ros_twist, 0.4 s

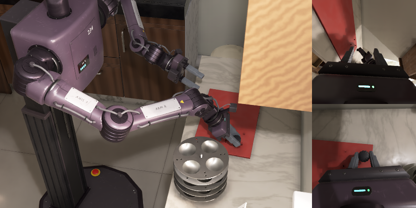R 653 108 63, 59 20 -78, 32 -95 0, 32. L 442 269 144, 96 -14 -26, 26 -4 96, 60. Base. Camera 931 -1078 1387, -33 65 -69, 91 41 -4

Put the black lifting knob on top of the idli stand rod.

right_twist: {linear: {x: -0.007, y: -0.014, z: 0.182}, angular: {x: 0.00, y: 0.01, z: 0.01}}
right_gripper: {position: 0.000}
left_twist: {linear: {x: 0.000, y: 0.000, z: 0.000}, angular: {x: 0.00, y: 0.00, z: 0.00}}
left_gripper: {position: 0.060}
cmd_vel: {linear: {x: 0.000, y: 0.000}, angular: {z: 0.000}}
